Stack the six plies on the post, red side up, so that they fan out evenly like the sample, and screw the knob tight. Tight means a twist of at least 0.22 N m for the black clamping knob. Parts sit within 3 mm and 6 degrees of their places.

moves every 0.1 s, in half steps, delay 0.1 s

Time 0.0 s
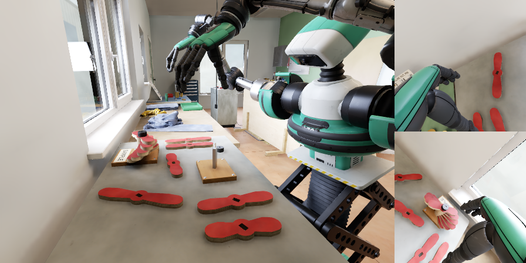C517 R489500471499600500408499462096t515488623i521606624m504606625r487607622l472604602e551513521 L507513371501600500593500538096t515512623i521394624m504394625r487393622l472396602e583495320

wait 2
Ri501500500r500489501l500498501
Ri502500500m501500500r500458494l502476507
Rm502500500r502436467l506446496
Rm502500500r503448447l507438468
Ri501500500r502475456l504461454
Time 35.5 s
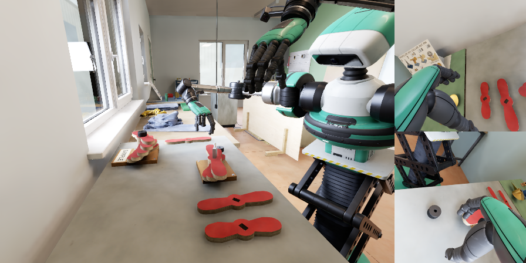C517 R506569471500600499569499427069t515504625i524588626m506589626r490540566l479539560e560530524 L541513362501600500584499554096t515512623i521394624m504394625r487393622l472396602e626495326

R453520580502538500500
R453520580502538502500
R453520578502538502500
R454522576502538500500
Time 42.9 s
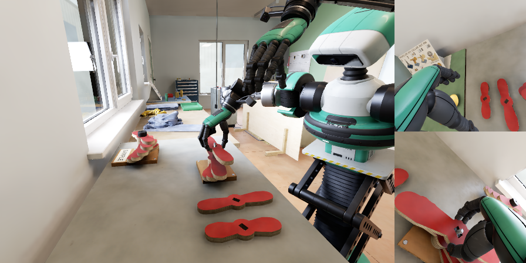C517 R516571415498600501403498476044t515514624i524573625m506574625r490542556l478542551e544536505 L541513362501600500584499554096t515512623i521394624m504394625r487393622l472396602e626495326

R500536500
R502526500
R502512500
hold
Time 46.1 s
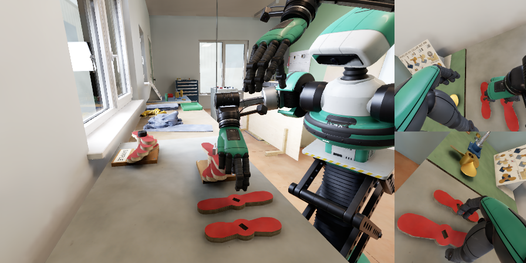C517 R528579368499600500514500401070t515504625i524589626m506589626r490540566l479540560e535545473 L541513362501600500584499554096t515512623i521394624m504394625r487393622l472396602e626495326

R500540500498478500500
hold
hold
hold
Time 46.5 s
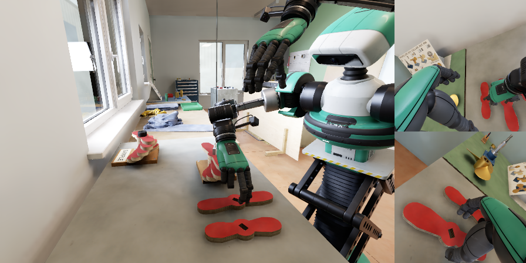C517 R528583368500600500521500402070t515504625i524589626m506589626r490540566l479540560e535547473 L541513362501600500584499554096t515512623i521394624m504394625r487393622l472396602e626495326

R500514500t500501500i499499500m500498500
R500530500t500504500i499496500m500495500
R500536500i500496500
R500532500t500504500i500496500m500495500
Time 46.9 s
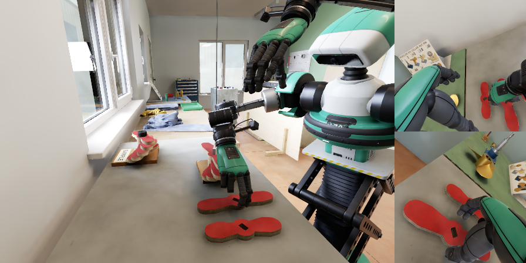C517 R528588368500600500520500402064t515507625i523586626m506585626r490540566l479540560e536549473 L541513362501600500584499554096t515512623i521394624m504394625r487393622l472396602e626495326

R500520500t500504500i500496500m500495500
Rt500504500i500496500m500495500e498496500
Rt500504500i500496500m500495500
Rt500504500i500495500m500494500
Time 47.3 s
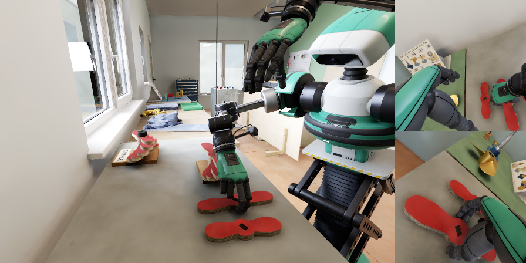C517 R528590368500600500520500402053t515512625i524581626m506579626r490540566l479540560e536550473 L541513362501600500584499554096t515512623i521394624m504394625r487393622l472396602e626495326

Rt500504500i500495500m500494500
Rt500504500i500495500m500494500
Rt500499500i500494500m500500499
Ri500494500
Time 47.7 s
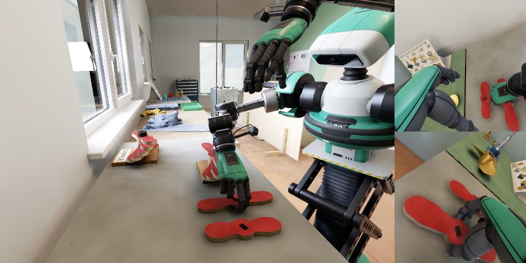C517 R528590368500600500520500402048t515513625i524576626m506576626r490540566l479540560e536550473 L541513362501600500584499554096t515512623i521394624m504394625r487393622l472396602e626495326

Rt500502500i500499500m500498499
Rt500511499i500497499m500494499r500500499l500500499
Rt501519497i499494498m500490498r500500497l500500497
Rt501523496i499491498m500489497
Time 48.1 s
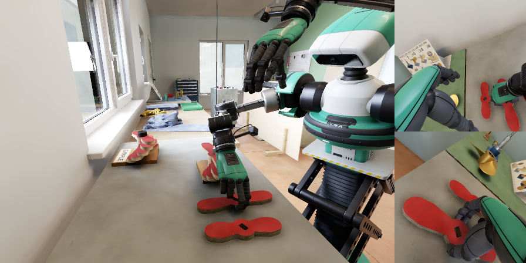C517 R528590368500600500520500402046t515514625i524574625m506575625r490540565l479540559e536550473 L541513362501600500584499554096t515512623i521394624m504394625r487393622l472396602e626495326

Rr500500497
Ri499490498m500488497r500500497l501501498
Rr500500497l501501498
Rr500500497l501501498
Rm499488497r500500497l500500498
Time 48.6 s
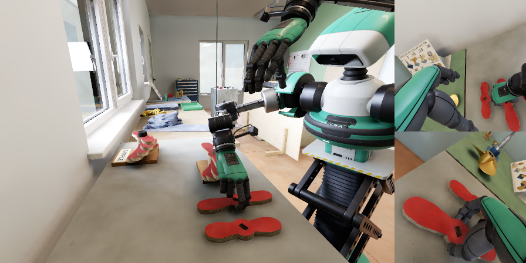C517 R528590368500600500520500402045t515514624i524574625m507574625r490540561l479541555e536550473 L541513362501600500584499554096t515512623i521394624m504394625r487393622l472396602e626495326

R502498500
Rt502521496r500501497l500500498
hold
hold
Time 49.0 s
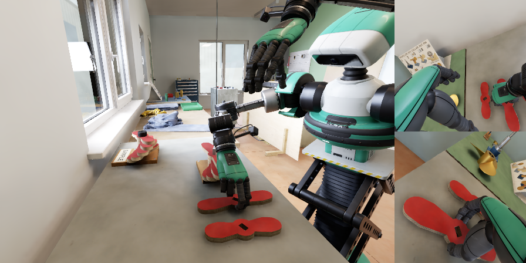C517 R528590368500600500520500402045t516514624i524574625m506574625r491541558l479541553e536550473 L541513362501600500584499554096t515512623i521394624m504394625r487393622l472396602e626495326

R500474502502504500500r499501499l500501498
R500448502502512500500
R498424508500530500500
R494410517500546500500r500501499
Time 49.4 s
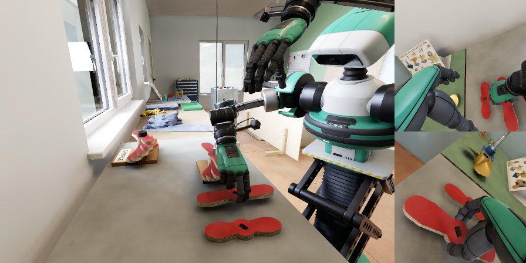C517 R528581369500600500509500400045t516514624i524574625m506574625r490542557l478542551e535546475 L541513362501600500584499554096t515512623i521394624m504394625r487393622l472396602e626495326

R488408530500554500500
R483418545500556500500
R477434563502556500500e504460550
R471448574502556498500
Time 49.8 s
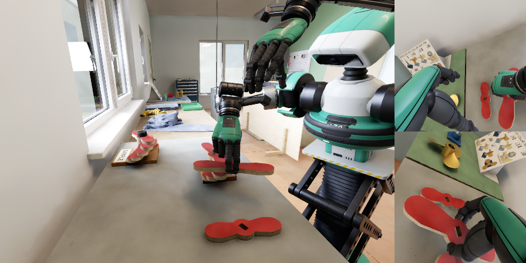C517 R524563378500600500469500405045t516514624i524574625m506574625r490542556l478542551e535538483 L541513362501600500584499554096t515512623i521394624m504394625r487393622l472396602e626495326

R467460583500552498500
R465470589500550500500t500521497r500501500
R465476591502548500500
R465480591502548498500
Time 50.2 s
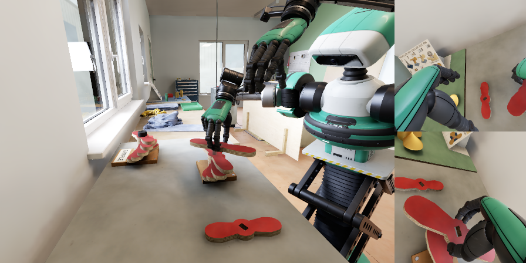C517 R517556397500600499435499424045t516514624i524574625m506574625r490543556l478542551e540534497 L541513362501600500584499554096t515512623i521394624m504394625r487393622l472396602e626495326

R465482591502548498500
R468488585502546500500
R477506561502540500500
R487524532502532498500
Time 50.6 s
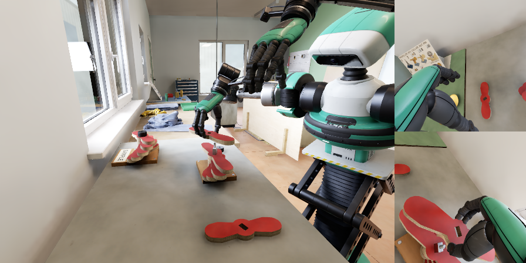C517 R510555415500600499412500452045t515514625i524574625m506574625r490543556l478542551e545532508 L542513363501600500584499554096t515512623i521394624m504394625r487393622l472396602e626495326

R496522511502518498500
hold
hold
R502500500
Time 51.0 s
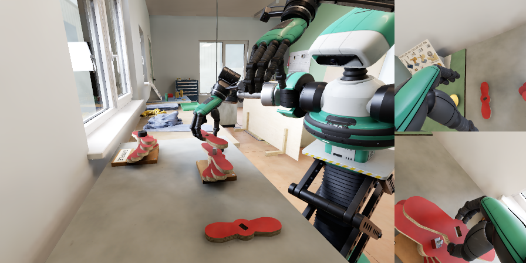C517 R510557416501600500410500457045t515514625i524574625m506574625r490543556l478542551e545533508 L541513362501600500584499554096t515512623i521394624m504394625r487393622l472396602e626495326

R504500501
R515504499502500502500
R525508497504500503500e501496504
R531508496e501496504
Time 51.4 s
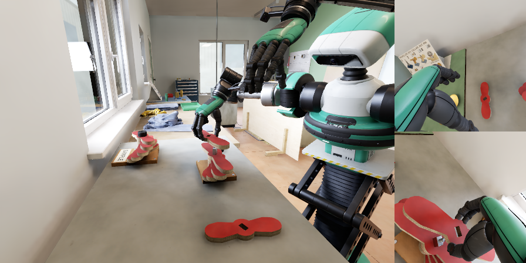C517 R513559415499600501410500457045t515514625i524574625m506574625r490543556l478542551e545532508 L541513362501600500584499554096t515512623i521394624m504394625r487393622l472396602e626495326

R531508498502498500500e502498502
R520520500
R506528499
R500530500
